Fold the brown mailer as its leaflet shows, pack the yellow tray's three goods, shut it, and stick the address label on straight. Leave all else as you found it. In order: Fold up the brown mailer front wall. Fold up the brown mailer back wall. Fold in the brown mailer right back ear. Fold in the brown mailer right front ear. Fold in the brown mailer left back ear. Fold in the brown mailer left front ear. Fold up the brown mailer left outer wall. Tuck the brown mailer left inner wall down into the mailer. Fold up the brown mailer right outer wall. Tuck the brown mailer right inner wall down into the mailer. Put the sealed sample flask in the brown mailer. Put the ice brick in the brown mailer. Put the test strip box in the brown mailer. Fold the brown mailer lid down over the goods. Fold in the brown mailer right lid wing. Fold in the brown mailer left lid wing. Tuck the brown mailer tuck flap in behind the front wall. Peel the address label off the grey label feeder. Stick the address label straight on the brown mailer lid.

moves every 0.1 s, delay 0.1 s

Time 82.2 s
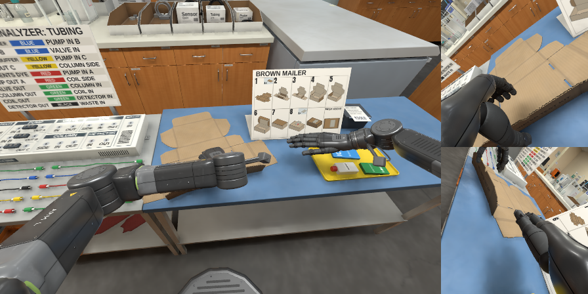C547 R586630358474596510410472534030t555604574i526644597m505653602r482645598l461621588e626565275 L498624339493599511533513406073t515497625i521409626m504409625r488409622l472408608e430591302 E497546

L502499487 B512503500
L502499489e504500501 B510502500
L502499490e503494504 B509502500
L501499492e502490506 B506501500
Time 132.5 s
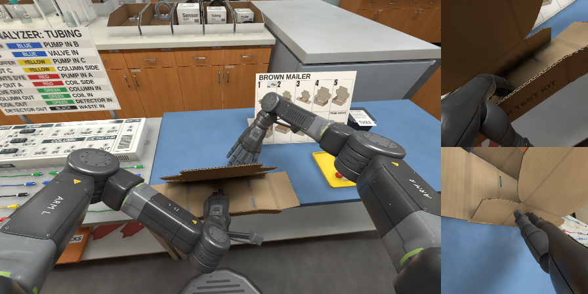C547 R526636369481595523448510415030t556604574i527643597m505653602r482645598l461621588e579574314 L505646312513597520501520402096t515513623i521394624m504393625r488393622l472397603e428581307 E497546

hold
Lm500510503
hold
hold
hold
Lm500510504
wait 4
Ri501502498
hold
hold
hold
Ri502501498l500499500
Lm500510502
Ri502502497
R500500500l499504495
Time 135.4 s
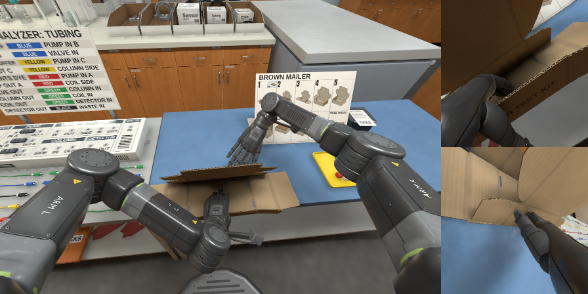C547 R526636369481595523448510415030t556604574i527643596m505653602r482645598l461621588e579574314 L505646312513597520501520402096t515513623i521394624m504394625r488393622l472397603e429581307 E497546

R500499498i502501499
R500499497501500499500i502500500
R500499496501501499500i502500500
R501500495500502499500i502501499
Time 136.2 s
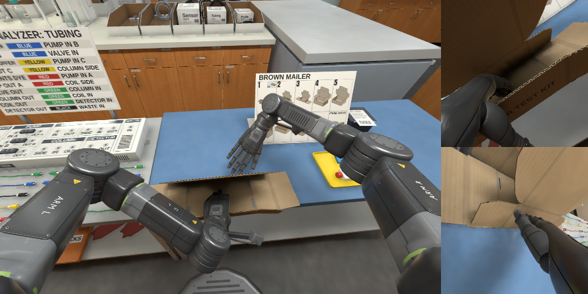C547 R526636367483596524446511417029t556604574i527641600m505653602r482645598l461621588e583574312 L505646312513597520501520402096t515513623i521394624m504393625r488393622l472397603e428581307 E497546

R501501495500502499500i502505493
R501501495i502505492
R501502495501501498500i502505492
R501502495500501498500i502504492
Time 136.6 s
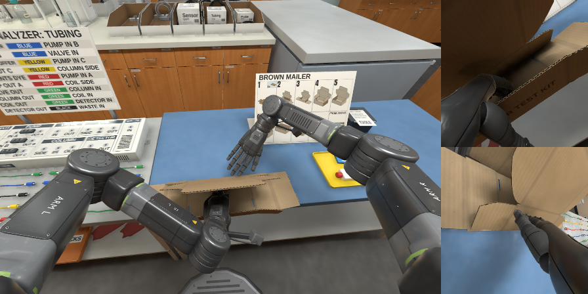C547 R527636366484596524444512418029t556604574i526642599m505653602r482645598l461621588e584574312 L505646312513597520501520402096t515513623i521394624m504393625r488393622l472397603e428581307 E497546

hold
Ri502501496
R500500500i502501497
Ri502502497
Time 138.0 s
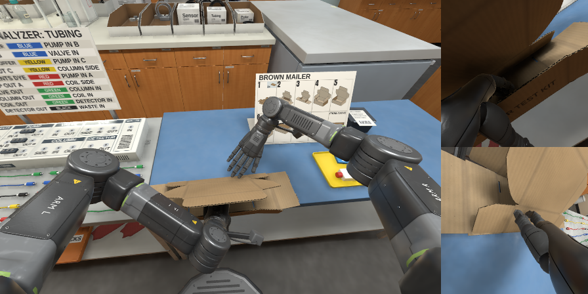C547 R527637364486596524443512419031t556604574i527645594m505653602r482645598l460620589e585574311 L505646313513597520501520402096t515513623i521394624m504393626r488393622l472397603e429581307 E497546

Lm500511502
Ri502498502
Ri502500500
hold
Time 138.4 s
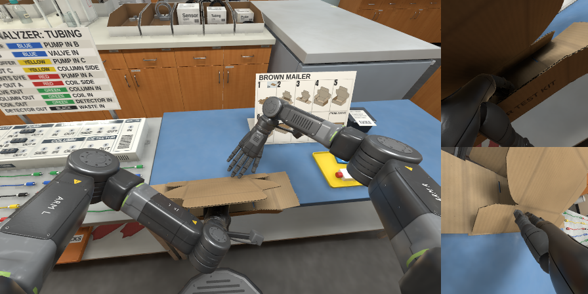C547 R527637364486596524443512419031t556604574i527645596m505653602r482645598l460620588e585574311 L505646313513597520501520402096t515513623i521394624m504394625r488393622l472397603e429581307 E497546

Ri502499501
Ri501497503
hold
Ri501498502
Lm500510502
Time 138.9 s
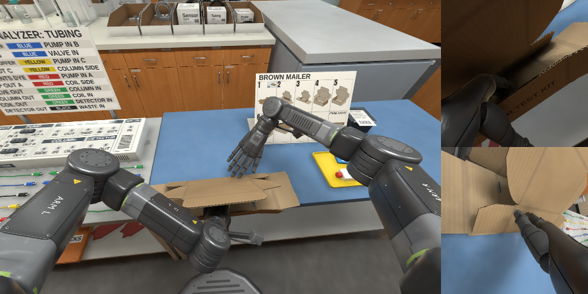C547 R527637364486596524443512419030t556604574i527643597m505653602r482645598l460621588e585574311 L505646313513597520501520402096t515513623i521394624m504393625r488393622l472397603e429581307 E497546

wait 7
Lm500510503
hold
hold
hold
Lm500511503
hold
hold
hold
Rl500499500 Lm500511504
hold
R500500501501500500500
R502497507500503501500l499504495
R505495513499505502500
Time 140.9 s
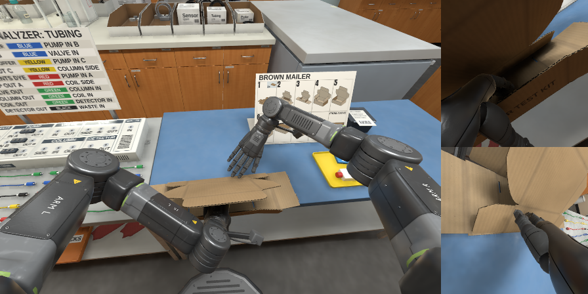C547 R527636365486596524443512419030t556604574i527643597m505653602r482645598l461618591e585574311 L505646313513597520501520402096t515513623i521394624m504393626r488393622l472397603e428581307 E497546

R507495517497507503500i501500500
R508498516497508503500
R510502513497509503500 Lm500511502
R514505510497509502500
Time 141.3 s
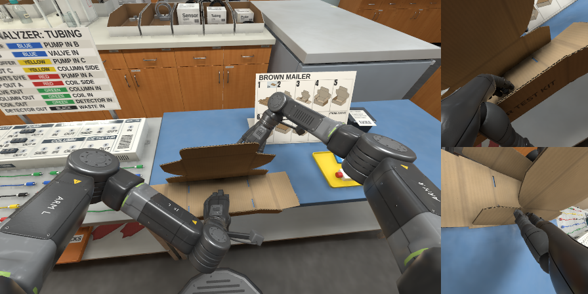C547 R530635370484596522435506425030t556604574i527643597m505653602r482645598l460620589e583574312 L505646312513597520501520402096t515513623i521394624m504393626r488393622l472397603e429581307 E497546

R516506508496509502500 Lm500511502
R517505507496509502500
R516504505496508502500t499501500e501499500
R516504504496508502500i499500500e503499499
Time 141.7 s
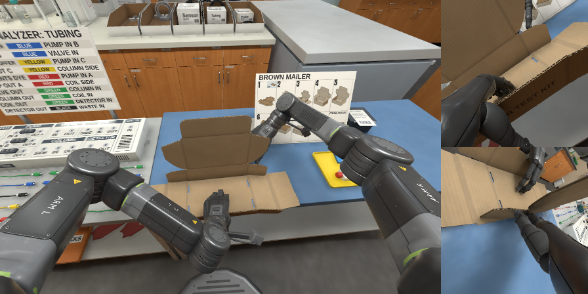C547 R537638373484597518425500434030t555604574i528643597m505653602r482645598l460620588e583575312 L505646313513597520501520402096t515513623i521394624m504394625r488393622l472397603e428581307 E497546

R517503504496509501500
R518504503495509501500t501500500
R519503503495509500500
R518503502495509500500
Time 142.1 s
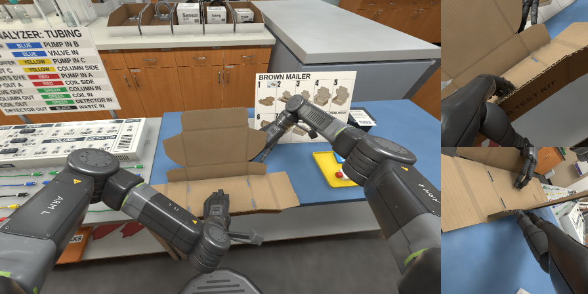C547 R543639374484598514418495442030t556604574i527643597m505653602r482645598l460620588e583575312 L505646313513597520501520402096t515513623i521394624m504394625r488393622l472397603e428581307 E497546

R518503501495509500500
R519503500495509500500t499500500
R519502499495508500500
R519502498495508500500t499500500
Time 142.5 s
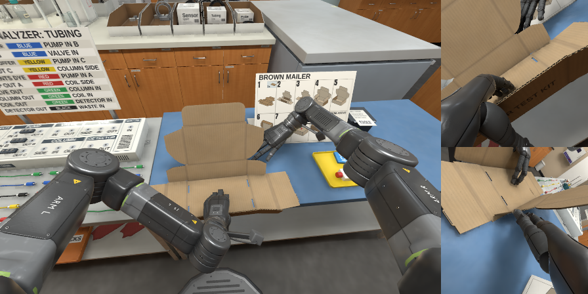C547 R552640374485599509411491455030t557603574i527643597m505653602r482645598l460620588e585576311 L505646313513597520501520402096t515513623i521394624m504394625r488393622l472397603e428581307 E497546

R519501497495509500500
R519500496496509500500
R518498495496509499500t499501500
R517496495496509499500t501500500
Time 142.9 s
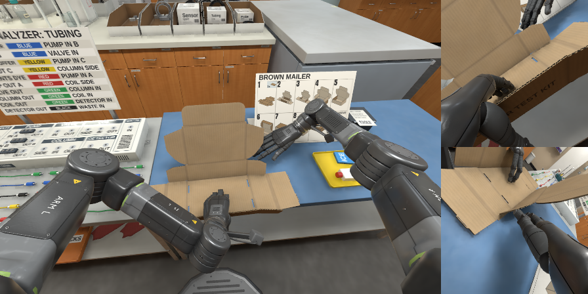C547 R560641372486599505407489466030t556604574i527643597m505653602r482645598l460621588e590576308 L505646313513597520501520402096t515513623i521394624m504394625r488393622l472397603e428581307 E497546

R516494495496509499500t501500500
R516493495496509499500t500500501l500502497
R516492495495509499500t499500500
R516492495496509499500e516493493
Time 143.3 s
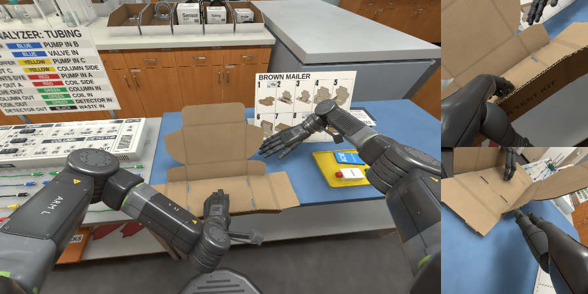C547 R566638370488599501403488479030t556604575i527643597m505653602r482645598l461621588e596576305 L505646313513597520501520402096t515513623i521394624m504394625r488393622l472397603e428581307 E497546

R510494497497506499500e511494495 Lm501511503
hold
hold
hold
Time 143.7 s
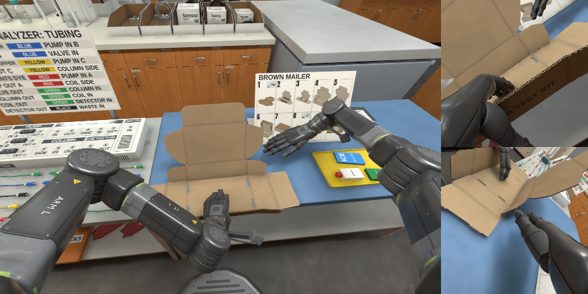C547 R569637369489599499402489484030t555604574i527643597m505653602r482645598l461620588e599574304 L505646313513597520501520402096t515513623i521394624m504393625r488393622l472397603e428581307 E497546

hold
R500500500
hold
R500501501
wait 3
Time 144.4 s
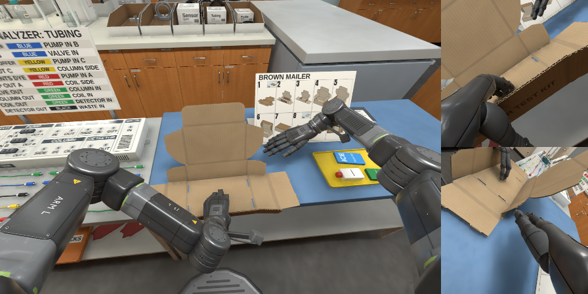C547 R569637370489599499402489484030t555604574i527643597m505653602r482645598l461620588e599574304 L505646313513597520502520402096t515513623i521394624m504393625r488393622l472397603e428581307 E497546

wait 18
Rl500499500 Lm500512503
hold
Rl500499500
Rl499504495
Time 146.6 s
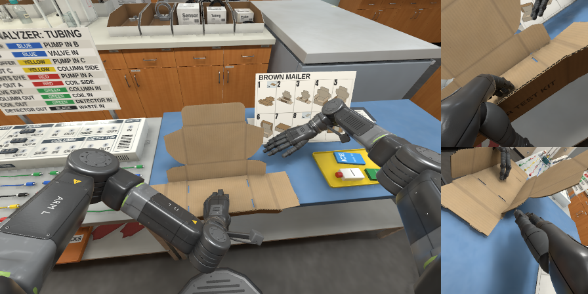C547 R569637370489599499402489484030t555604574i527643597m505653602r482645598l461618591e599574304 L505646313513597520501520402096t515513623i521394624m504393625r488393622l472397603e428581307 E497546

hold
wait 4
Rt501500500
Rt513490506i499495506m500497503r500499501
Rt523464522i497485515m500487512r501494507l501500499
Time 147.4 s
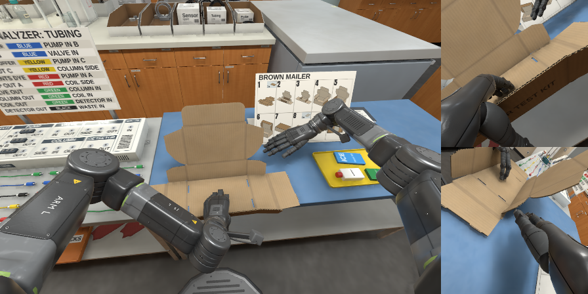C547 R569637370489599499402489484031t559602575i527642598m505653603r482645598l461620588e599574304 L505646313513597520501520402096t515513623i521394624m504393625r488393622l472397603e428581307 E497546

Rt511435540i495471523m499473518r503485513l503496504
Rt475414544i495470520m499467518r504476517l507493508
Rt445418529m500471511r504475515l509487511
Rt447445511i499489505m500482506l507490507
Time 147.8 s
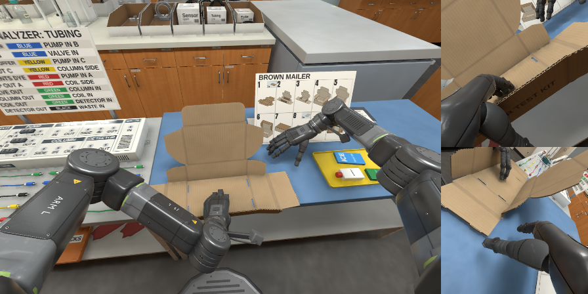C547 R569637370489599499402489484083t549516625i521610622m504618623r486621616l468612597e599574304 L505646313513597520501520402096t515513623i521394624m504393625r488393622l472397603e428581307 E497546

Rt472472499m500489502r501486506
Rt491489497l502497502
Rt494496499m500497500l501499501
hold
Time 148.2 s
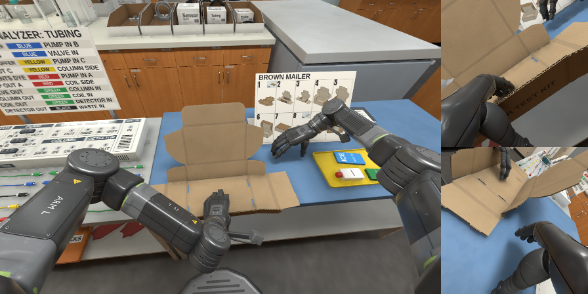C547 R569637370489599499402489484096t519488623i521606624m504607625r487608622l471605602e599574304 L505646313513597520501520402096t515513623i521394624m504393625r488393622l472397603e428581307 E497546

hold
hold
Lm501512503
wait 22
R490501497496499500500
R480503493493499501500
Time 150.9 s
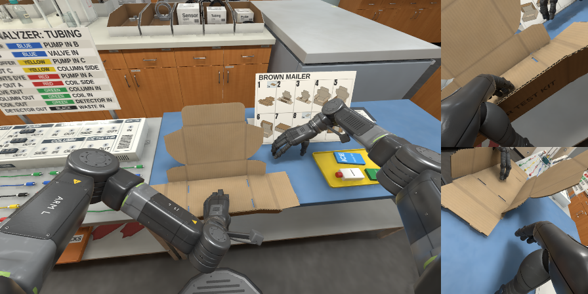C547 R569637370489599498402489484096t515488623i521606624m504607625r487607622l472604602e598574304 L505646313513597520502520402096t515513623i521394624m504393625r488393622l472397603e428581307 E497546

R473505492491499501500
R474505492490499501500
R474505493490499501500
R476504492491500501500
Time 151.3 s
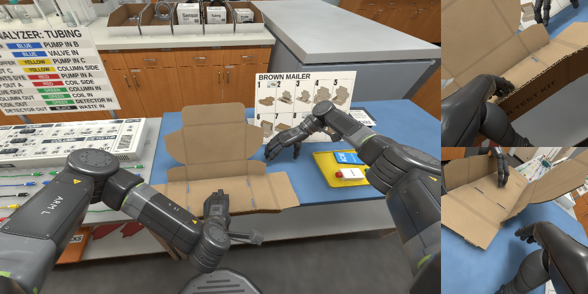C547 R560639366488598486402485484096t515488623i521606624m504607625r487607622l472604602e592577307 L505646313513597520502520402096t515513623i521394624m504394625r488393622l472397603e428581307 E497546

R483503487496501501500
R491501481501501501500
R499500479507503502500e542501473
R500498482510504504500 Lm500512504
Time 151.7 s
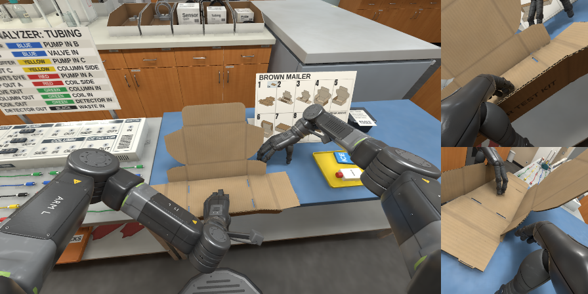C547 R554640360486597482402484486096t515488623i521606624m504607625r487607622l472604602e599578302 L505646312513597520501520402096t515513623i521394624m504394625r488393622l472397603e428581307 E497546

R501498484511505504500
R499499485511504504500
R498499484509504503500
R495498482506504503500
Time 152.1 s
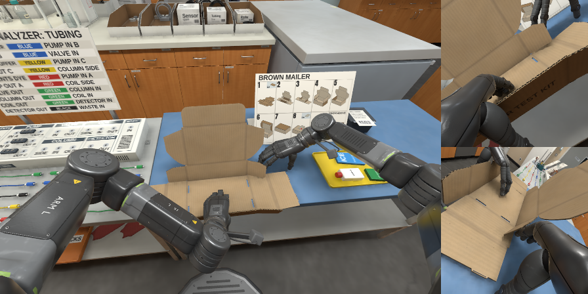C547 R554640354481598498402481489096t515488623i521606624m504607625r487607622l472604602e612579291 L505646313513597520502520402096t515513623i521394624m504393626r488393622l472397603e428581307 E497546

R489495480501505501500 Lm500512502
R483493479497505500500i501500500
R476491481497507498500
R474492483498509497500
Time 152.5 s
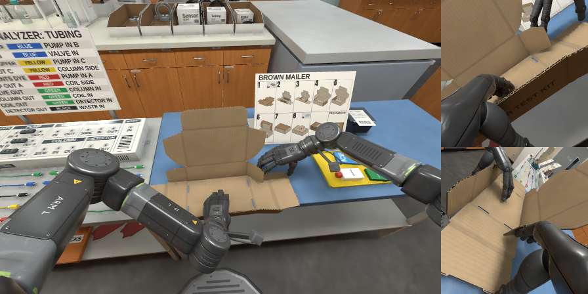C547 R550639347480598501402480494096t515488623i521604625m504607625r487607622l472604602e616578286 L505646313513597520502520402096t515513623i521394624m504394626r488393622l472397603e428581307 E497546

R477493487500511497500i501503499e508490494
R483495490500512498500
R488497493501513499500i500501500 Lm501512502
R490499494501513499500i499500500
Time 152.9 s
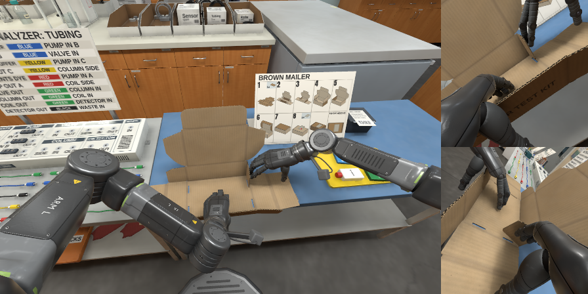C547 R542636342484599502402484509096t515488623i522606624m504605626r487607622l472604602e620575284 L505647313513597520501520402096t515513623i521394624m504394625r488393622l472397603e428581307 E497546

R490499495501512499500m501502499
R490498495501512499500
R491498496501512499500
R492499496501513499500m500503499
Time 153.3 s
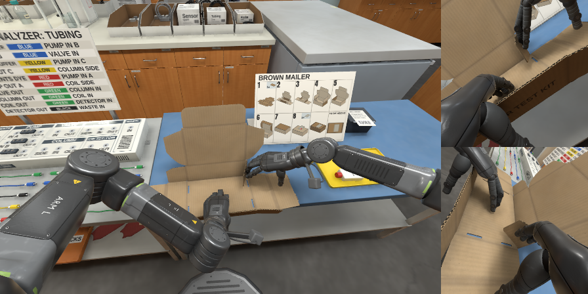C547 R538636339486599507405485527096t515488623i521606624m504605625r487607622l472604602e622572281 L505647313513597520501520402096t515513623i521394624m504394625r488393622l472397603e428581307 E497546

R491499496501513499500
R489500495501512499500 Lm500512503
R489500496501512499500
R489500497501512499500
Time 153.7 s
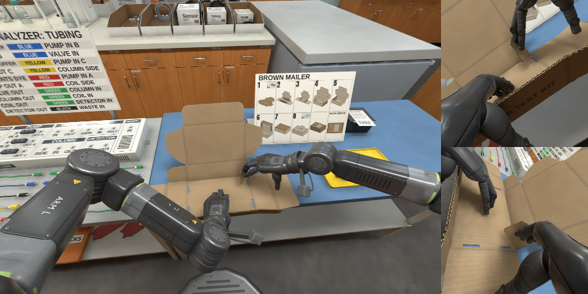C547 R535636337489599510411486543096t515488623i521606624m504607625r487607622l472604602e622573280 L505647313513597520501520402096t515513623i521394624m504394625r488393622l472397603e428581307 E497546

R489499498501513499500m501501500
R489500498501513499500
R489501498502513499500m500499501
R490500499502512499500
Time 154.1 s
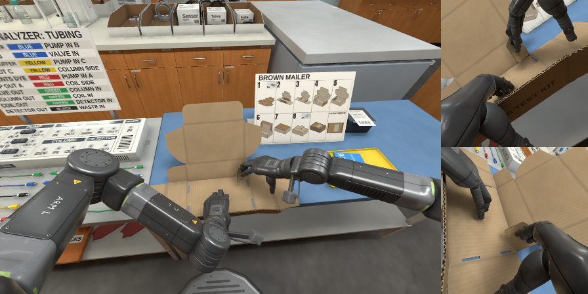C547 R532636336492599514420486558096t515488623i521605624m505608625r487607622l472604602e621577280 L505647313513597520501520402096t515513623i521394624m504393625r488393622l472397603e428581307 E497546

R493500500501508499500
Ri501501500
Lm501512504
R499500501 L499510499
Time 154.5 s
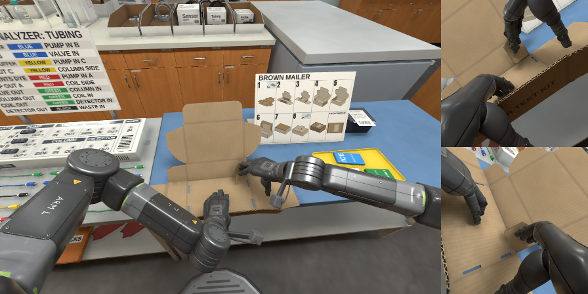C547 R530636336495599516425486565096t515488623i521605624m504607626r487607622l472604602e620579281 L505647313513597520501520402096t515513623i521394624m504393625r488393622l472397603e428581307 E497546

hold
Lm500512503
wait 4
R499500502
Ri500501499
Ri499502499 Lm501512502
R499500502
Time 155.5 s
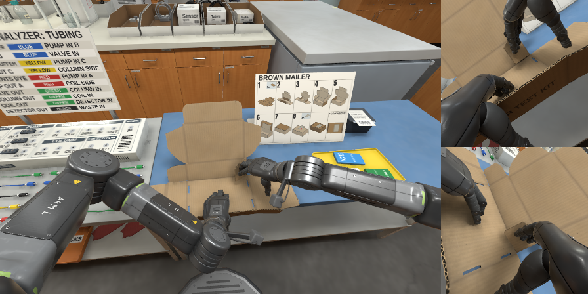C547 R530636336495599516425486565096t515488623i522605624m504607626r487607622l472604602e620579281 L505647313513597520501520402096t515513623i521394624m504393626r488393622l472397603e428582307 E497546

Re500497503
hold
hold
R499500501i501500500
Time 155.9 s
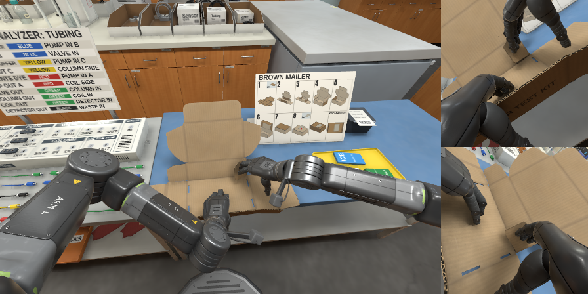C547 R530635336495599516425486565096t515488623i521607624m504607626r487607622l472604602e620578282 L505646313513597520502520402096t515513623i521394624m504394625r488393622l472397603e428581307 E497546

Ri501499500 Lm500512503
Ri500498500
Ri500497501
Ri500494502
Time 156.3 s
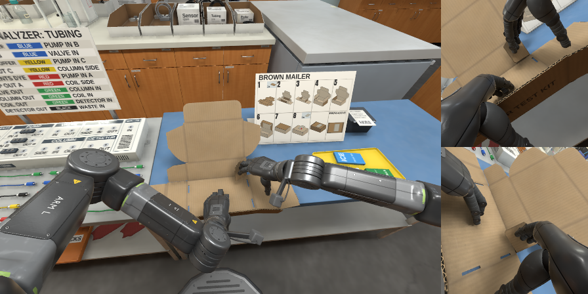C547 R530635336495599516425486565096t515488623i521604624m504607626r487607622l472604602e620578282 L505646313513597520502520402096t515513623i521394624m504393625r488393622l472397603e428581307 E497546

Ri500493503
Ri500498501
Ri500504499
Ri500506498
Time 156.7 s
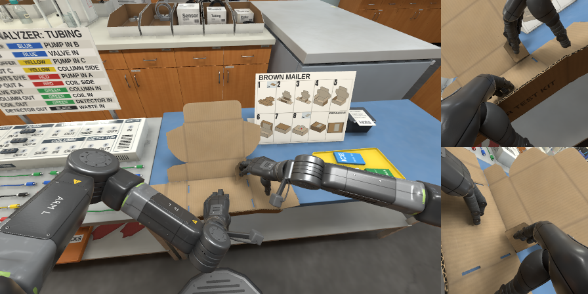C547 R530635336495599516425486565096t515488623i521599626m504606626r487607622l472604602e620578282 L505646313513597520501520402096t515513623i521394624m504393625r488393622l472397603e428581307 E497546

hold
hold
Ri500504499
hold
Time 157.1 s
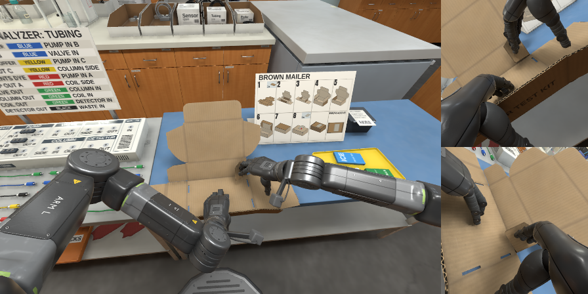C547 R530635336495599516425486565096t515488623i521603625m504607626r487607622l472604602e620578282 L505646313513597520501520402096t515513623i521394624m504393625r488393622l472397603e428581307 E497546

Ri500504499
Ri500503499
hold
Ri500502499
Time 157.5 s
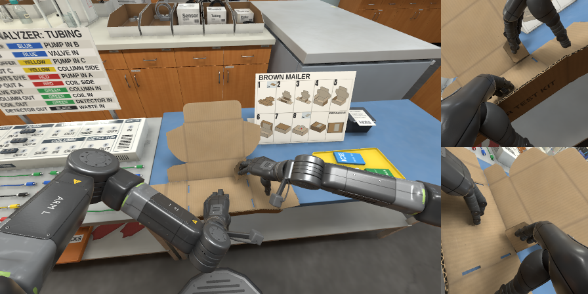C547 R530635336495599516425486565096t515488623i521606624m504607626r487607622l472604602e620578282 L505646313513597520501520402096t515513623i521394624m504393625r488393622l472397603e428581307 E497546

hold
hold
hold
hold
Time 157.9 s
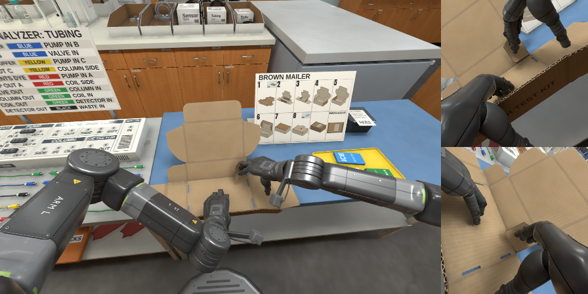C547 R530635336495599516425486565096t515488623i521604625m504607626r487607622l472604602e620578282 L505646313513597520501520402096t515513623i521394624m504393625r488393622l472397603e428581307 E497546

hold
hold
Ri501504499
Ri501505498
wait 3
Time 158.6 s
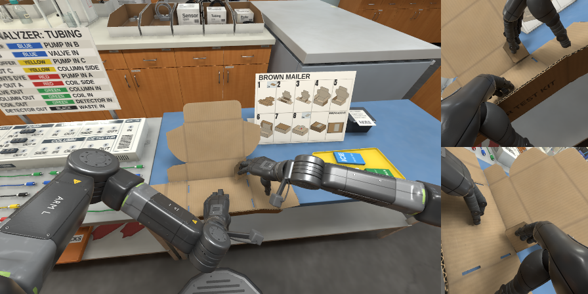C547 R530635336495599516425486565096t515488623i522608623m504607626r487607622l472604602e620578282 L505646313513597520501520402096t515513623i521394624m504393625r488393622l472397603e428581307 E497546

Ri500501500
hold
Ri500499501
hold
Ri500498501
